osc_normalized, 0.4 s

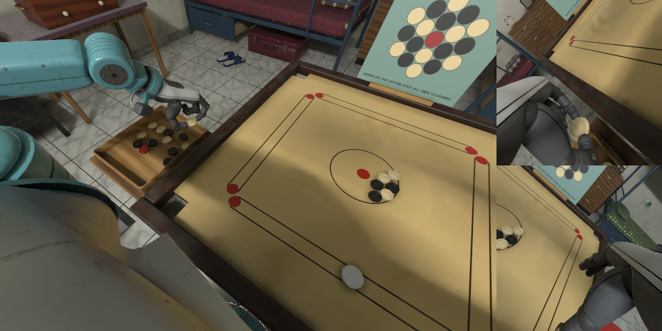R 526 -211 871, 0 0 -100, 100 0 0, 96, tips 15 -12 123, 21 106 124, 4 106 125. L 425 433 768, 0 0 -100, -99 12 0, 15, tips 17 -26 107, 17 -67 108, 6 -44 65. Camera 223 49 1140, 44 40 -81, 67 -74 0

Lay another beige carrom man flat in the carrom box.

[0.000, 0.000, 0.000, 0.000, 0.000, 0.000, -1.00, 0.000, 0.000, 0.000, 0.000, 0.000, 0.000, 0.000, 0.000, 0.000, -0.354, 0.395, -0.157, 0.002, -0.004, -0.060, 1.00, 0.000, 0.000, 0.000, 0.000, 0.000, 0.000, 0.000, 0.000, 0.000]
